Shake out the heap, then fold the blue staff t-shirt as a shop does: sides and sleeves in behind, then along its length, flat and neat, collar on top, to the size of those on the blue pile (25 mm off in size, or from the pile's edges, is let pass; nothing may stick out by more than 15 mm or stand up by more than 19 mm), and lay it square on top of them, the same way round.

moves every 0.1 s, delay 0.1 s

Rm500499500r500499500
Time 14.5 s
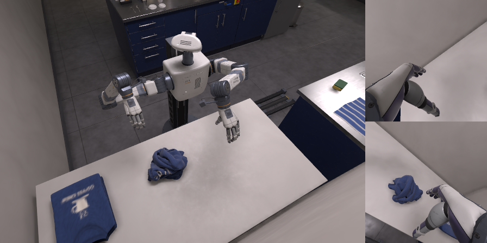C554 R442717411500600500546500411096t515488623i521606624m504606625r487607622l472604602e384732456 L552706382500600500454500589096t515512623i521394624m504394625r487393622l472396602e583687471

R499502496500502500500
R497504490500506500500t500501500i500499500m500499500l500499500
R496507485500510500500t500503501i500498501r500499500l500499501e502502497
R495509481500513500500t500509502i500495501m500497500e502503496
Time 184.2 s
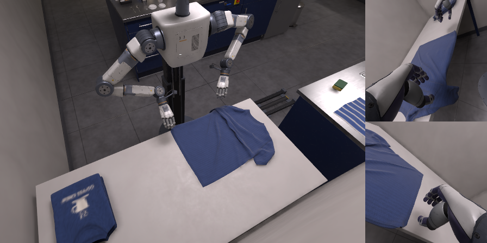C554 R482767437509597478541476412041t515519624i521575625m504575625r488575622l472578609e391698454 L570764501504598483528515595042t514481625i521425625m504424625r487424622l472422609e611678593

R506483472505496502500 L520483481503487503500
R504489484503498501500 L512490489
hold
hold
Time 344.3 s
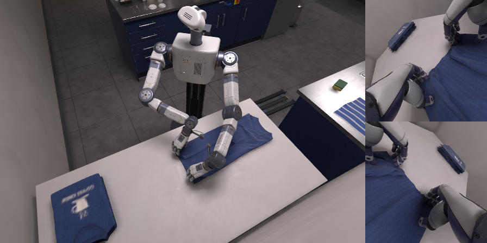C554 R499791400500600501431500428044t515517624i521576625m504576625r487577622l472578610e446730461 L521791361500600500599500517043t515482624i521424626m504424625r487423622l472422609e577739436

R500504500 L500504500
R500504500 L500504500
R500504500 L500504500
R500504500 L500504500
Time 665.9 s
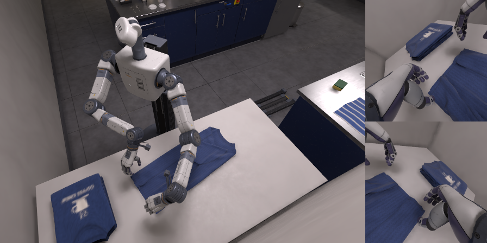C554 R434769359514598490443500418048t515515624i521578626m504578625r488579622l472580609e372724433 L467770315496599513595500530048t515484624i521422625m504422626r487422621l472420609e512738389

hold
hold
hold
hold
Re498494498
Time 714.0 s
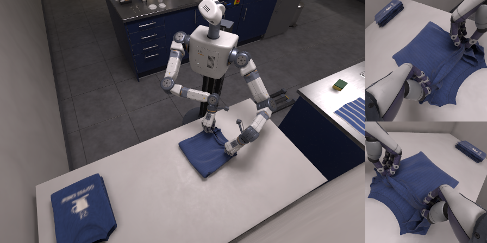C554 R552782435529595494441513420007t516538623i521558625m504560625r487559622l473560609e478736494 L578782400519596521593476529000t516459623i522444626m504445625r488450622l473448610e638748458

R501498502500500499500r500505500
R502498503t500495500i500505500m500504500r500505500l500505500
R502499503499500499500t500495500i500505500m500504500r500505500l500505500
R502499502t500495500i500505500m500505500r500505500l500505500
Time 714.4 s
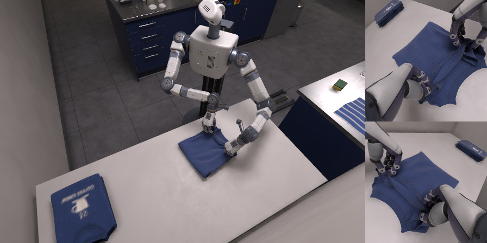C554 R553781436530595494441514420024t515528624i521566625m504567625r487567622l472569609e477737494 L578782400518596521593476529000t516459623i522444626m504445625r488450622l473448610e638748458

R501499502t500495500i500504500m500505500r500504500l500505500
Ri500503500r500503500
R501499501i500502500e499497499
Re499497499
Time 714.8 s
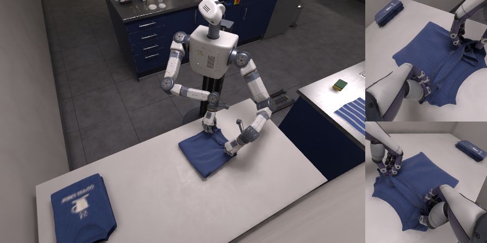C554 R553781436531595493441513420036t515522624i521572625m504572625r487573622l472575609e477737495 L578782400518596521593476529000t516459623i522444626m504445625r488450622l473448610e638748458

hold
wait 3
Rt501504500i500498500m500499500r500494500l500494500
R500500499501500501500t501509498i500496499m500498499
R500500499501500502500t501514497i500493499m500496499
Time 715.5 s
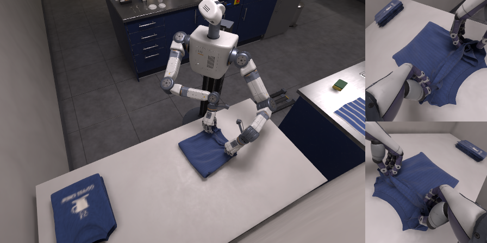C554 R553780437531595493441513420036t515522624i521572625m504573625r487572622l472574609e477736494 L578782400518596521593476529000t516459623i522444626m504445625r488450622l473448610e638748458

R501500498t501513497i500493499m500496499r500498500l500498500
R500501498501500502500r500498500l500498500
Rt500505499i500496499m500496500r500497500l500497500
R500500499501500502500t500503500r500497500l500497500
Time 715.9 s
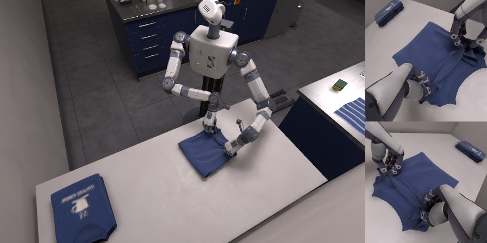C554 R554781436529596495441513420015t516537621i521565624m504569624r487567622l472569609e479735493 L578782400519596521593476529000t516459623i522444626m504445625r488450622l473448610e638748458

R501500499t500503500i500497500m500497500r500497500l500497500
R501500498500500502500t500503500i500497500m500497500r500497500l501497500
R500500498500500502500t500503500i500497500m500497500r500497500l501497500
R500500498501500502500i500497500m500497500r500497500l500497500
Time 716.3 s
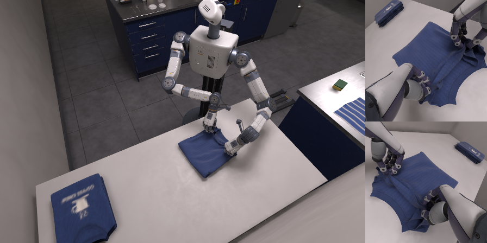C554 R554781435526596495441512420007t516540621i521561624m504565624r487563622l472565609e480735493 L578782400519596521593476529000t516459623i522444626m504445625r488450622l473448610e638748458

R500501499501501502500t500503499i500497499m500497499r500497500l500497500
R500501499501501502500t500503499m500497499r500497500l500497500
R500500499t500503499i500497500
R501500498501500502500
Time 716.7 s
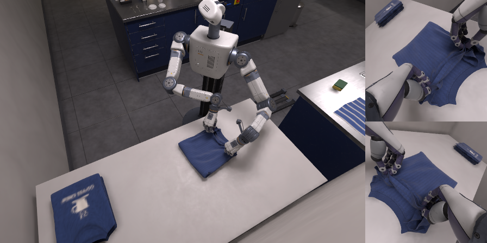C554 R553781435524597496440511421002t516543621i521558623m504561624r487559622l472561609e482734492 L578782400519596521593476529000t516459623i522444626m504445625r488450622l473448610e638748458

Rt500503499m500499500
R501500498501500502500t500504499i499497499m500498500r500499500l500499500
hold
Ri500496499m500498500r500498500l500498500
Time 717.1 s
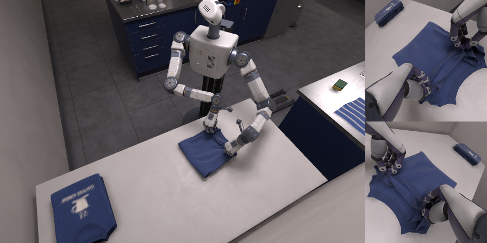C554 R554781434521598497440511421001t516543621i521558624m504560624r487558622l473560609e483734492 L578782400519596521593476529000t516459623i522444626m504445625r488450622l473448610e638748458

Rt500505499m500498500
hold
Rm500497499r500499500l500499500
Rt500506498i499495498r500498500l500499500
Rl500499500
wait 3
L501499500t500490497
R501500501499500500500 L502499500t499496499i499504498m500501500r500496500l499496500
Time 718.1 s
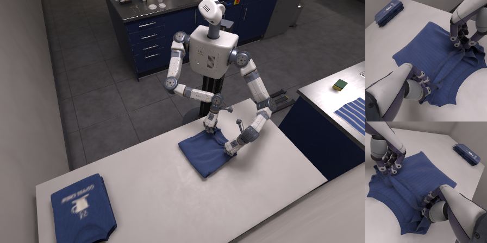C554 R554781434521598497440511421000t516543622i520558624m504559624r487554622l472557609e483733491 L578782400519596521593476529000t516459623i522444626m504445625r488450622l473448610e638748458

R502500502 L502499500500500501500t499502500i499500499m500498500r500493500l501495499
R503500502498500499500 L502499501t499507500i499496499m500495500r500492500l500491500
R503500502498500499500 L502499501499500501500t499508501i500495500m500495500r500492500l500494500
R503500503498500498500 L503499501499500502500t499509501i500494500m500495500r500493500l500493500
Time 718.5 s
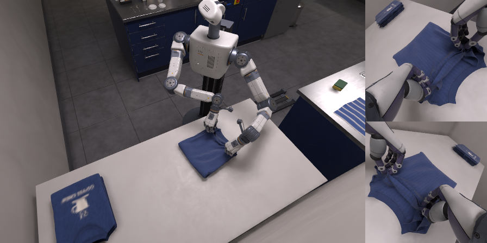C554 R554781435521598496440510421000t516543622i520558624m504559624r487554622l472557609e483734492 L578782400518596521593477529005t515462624i521443625m504442625r488444622l473443609e639748458

R503500503498500498500 L503499501t500505500r500495500l500494500
R503500503498500499500 L503499501500500501500t500505500i500495500m500495500r500494500l500493500
R503500503498500499500 L503498501499500501500r500496500
R504500503498500499500 L503498501499500502500t500504500i500495500m500495500r500495500l500495500
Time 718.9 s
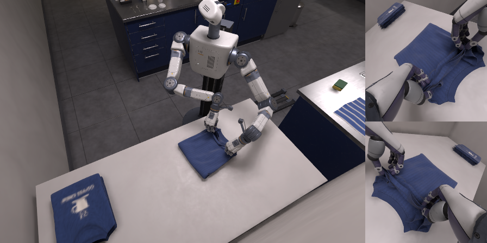C554 R555781436523597493440509421000t516543622i520558624m504559624r487554622l472557609e483735492 L580781400516597520593479529019t515471624i521436625m504436625r488436622l473434609e640748459

R503500503497500498500 L503499501i500497500
R503499502 L503500501500500501500t500504500i500496500m500496500r500496500l500496500
R502500502498500499500 L502499500500500501500l500497500
R503500502498500499500 L502499500t500504500i500497500m500497500r500497500l500496500
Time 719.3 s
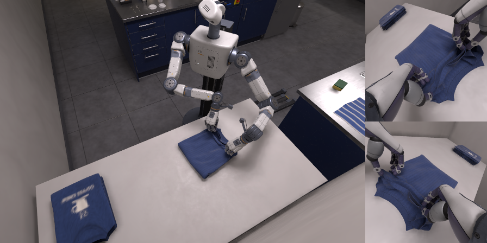C554 R557781437525596490440507420000t516543622i520558624m504559624r487554622l472557609e482736493 L581781400514597519594481530029t515475624i521431625m504431625r488431622l473429609e642747461

R503500502 L502499500500499501500
R502499501499500499500 L502499501
R501500501 L501499501500500501500
Re499497499
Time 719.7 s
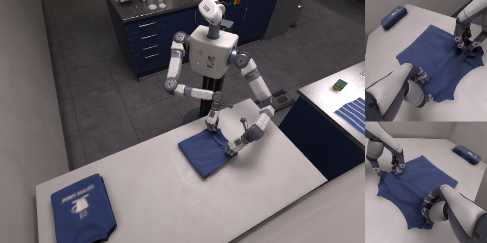C554 R558780437526596488440507420000t516543622i520558624m504559624r487554622l472557609e482736493 L581780400513597519594482530035t514478624i521428625m504428625r488428622l473425609e643747461

hold
hold
hold
hold
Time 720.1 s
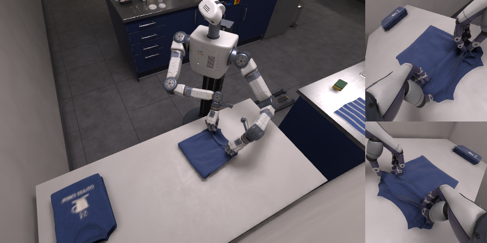C554 R558781437527596488440507420000t516543622i520558624m504559624r487554622l472557609e482736493 L581780401512597519594483530035t514478624i521428625m504428625r488428622l473425609e643747462

R500500501499501500500 L500497500
L500493500i500499500m500499500r500499500
R499501502499500500500 L501489499
R499502502498500500500 L502488499t501501500l500499500
R498503502498501500500 L502489499
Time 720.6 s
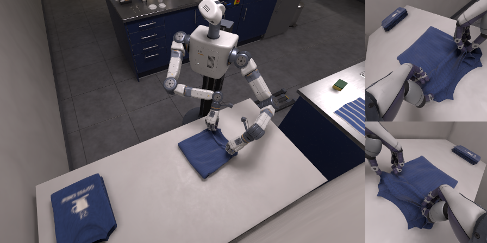C554 R558781438527595487439506421000t516543622i520558624m504559624r487554622l472557609e482736493 L582778401512597519594482530036t514479624i521428625m504427625r487427622l473425609e643746461

R498502502498501500500 L503489499i500499500m500499500r500499500
R498502502498501501500 L505490499499499502500t500501500
R498503503498501501500e499508504 L506491499498498504500l500499500
R498503503498501500500e499509505 L508492498498498505500
